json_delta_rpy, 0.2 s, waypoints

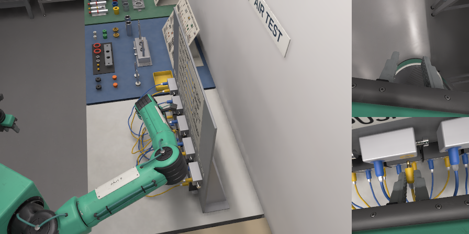R 712 -302 191, 30 -36 -88, -77 -63 0, 14. L 395 347 162, 25 9 -96, 34 -94 1, 40. Base. Camera -95 -759 1355, 58 31 -76, 47 -88 0

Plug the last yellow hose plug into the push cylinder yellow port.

{"right": {"position": {"x": 3.4, "y": -5.2, "z": 0.3}, "rotation": {"roll": -0.4, "pitch": -0.3, "yaw": -0.6}, "grip": 0.00}, "left": {"position": {"x": 0.0, "y": 0.5, "z": -0.2}, "rotation": {"roll": 0.1, "pitch": 0.1, "yaw": -0.2}}}
